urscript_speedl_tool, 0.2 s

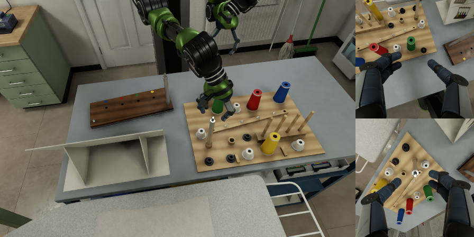R 105 572 452, 0 100 0, -82 0 58, 56, tips 0 -37 145, 12 37 147, -12 36 147. L 171 552 770, -12 82 -56, -98 0 21, 54, tips 0 36 145, 12 -35 146, -12 -35 146. Base. Camera 813, -3 80 60, 100 4 0

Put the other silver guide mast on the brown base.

speedl(in_tool([-0.001, -0.002, 0.053, 0.00, 0.00, 0.00]), a=5) # right
rq_move(154) # right
set_thumb([0.000, 0.027, -0.005]) # right
set_index([0.000, -0.017, -0.005]) # right
set_middle([0.000, -0.021, -0.005]) # right
speedl(in_tool([0.000, 0.000, 0.000, 0.00, 0.00, 0.00]), a=5) # left
rq_move(145) # left
set_thumb([0.000, 0.000, 0.000]) # left
set_index([0.000, 0.000, 0.000]) # left
set_middle([0.000, 0.000, 0.000]) # left
set_base([0.000, 0.000, 0.00])
